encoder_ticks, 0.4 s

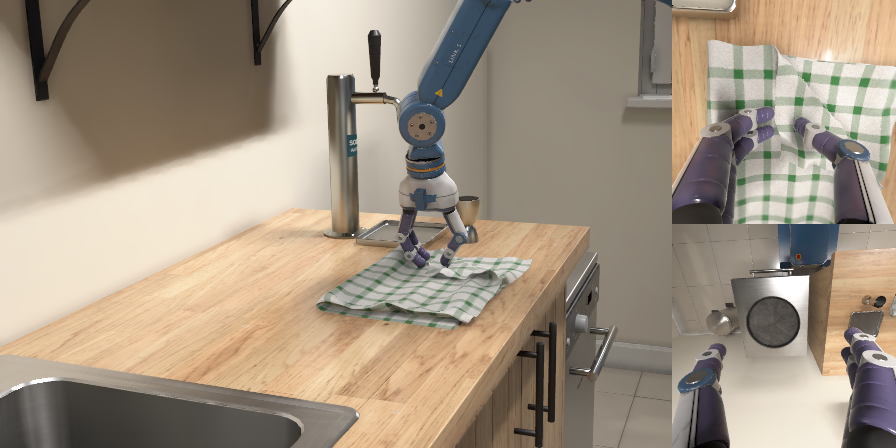R joints 164 1 84 -1 -79 -90, 533 -234 1334, 0 0 -100, 0 100 0, 126, tips 0 -75 146, 12 74 147, -12 74 147. L joints 123 29 92 -5 -32 -20, 535 335 934, 1 -23 -97, -100 0 -1, 21, tips 0 19 145, 12 -18 147, -12 -18 147. Torso joints 838. Camera 76 1709 1340, 40 -88 -23, -91 -41 -4
3920,2062,3008,2034,1147,1021,126,0,-75,146,12,74,147,-12,74,147,3449,2374,3097,1993,1685,1820,21,0,19,145,12,-18,147,-12,-18,147,838

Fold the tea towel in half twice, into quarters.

3920,2062,3008,2034,1147,1021,126,0,-75,146,12,74,147,-12,74,147,3458,2381,3115,1978,1695,1830,6,0,13,145,12,-10,147,-12,-10,147,838
